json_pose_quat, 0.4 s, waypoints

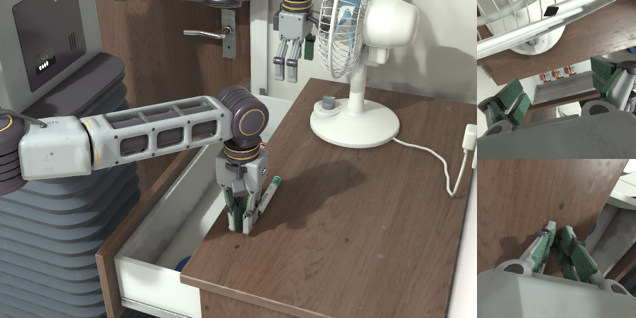R 609 -166 981, 0 1 -100, -100 0 0, 15. L 574 244 1091, 0 -1 -100, 0 -100 1, 112. Camera 972 -1040 1770, -32 76 -57, 93 38 -2
{"right": {"position": [0.609, -0.166, 0.981], "rotation": [0.002, -0.708, 0.706, 0.003], "gripper": 0.015}, "left": {"position": [0.574, 0.244, 1.091], "rotation": [0.005, 1.000, -0.001, -0.002], "gripper": 0.112}}

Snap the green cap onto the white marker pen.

{"right": {"position": [0.610, -0.164, 0.981], "rotation": [0.001, -0.708, 0.706, 0.002], "gripper": 0.000}, "left": {"position": [0.576, 0.227, 1.084], "rotation": [0.009, 0.999, 0.032, -0.005]}}
